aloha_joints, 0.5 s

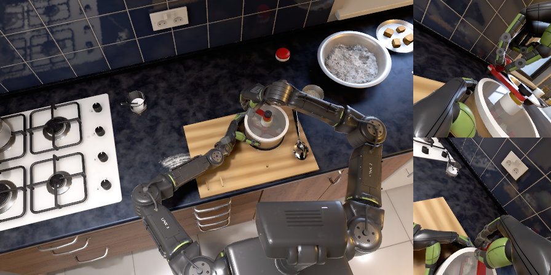R joints 92 32 -77 90 72 -73 34, 578 -85 173, -1 0 -100, 91 41 -1, 4, tips 15 37 125, 24 56 125, 6 56 125, -10 40 66, -22 39 59. L joints 73 25 -101 89 145 16 14, 550 -103 66, -1 -97 -26, -100 1 0, 96, tips 15 26 115, 21 -114 120, 4 -112 122, -12 -112 118, -28 -105 102. Torso joints 390. Base. Camera -39 186 1263, 44 -7 -89, -25 -97 -4
[1.276, 0.445, -1.757, 1.558, 2.535, 0.274, 0.237, 1.00, 0.015, 0.026, 0.115, 0.021, -0.114, 0.120, 0.004, -0.112, 0.122, -0.012, -0.112, 0.118, -0.028, -0.105, 0.102, 1.602, 0.565, -1.348, 1.564, 1.250, -1.269, 0.590, 0.04, 0.015, 0.037, 0.125, 0.024, 0.056, 0.125, 0.006, 0.056, 0.125, -0.010, 0.040, 0.066, -0.022, 0.039, 0.059, 0.390, 0.000, 0.000, 0.000]

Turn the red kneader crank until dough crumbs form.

[1.281, 0.444, -1.760, 1.561, 2.538, 0.277, 0.236, 1.00, 0.015, 0.025, 0.115, 0.022, -0.108, 0.123, 0.004, -0.111, 0.122, -0.012, -0.112, 0.118, -0.028, -0.105, 0.102, 1.591, 0.656, -1.328, 1.368, 1.353, -1.198, 0.296, 0.04, 0.015, 0.037, 0.125, 0.024, 0.056, 0.126, 0.007, 0.057, 0.125, -0.010, 0.040, 0.066, -0.021, 0.039, 0.059, 0.389, 0.000, 0.000, 0.000]
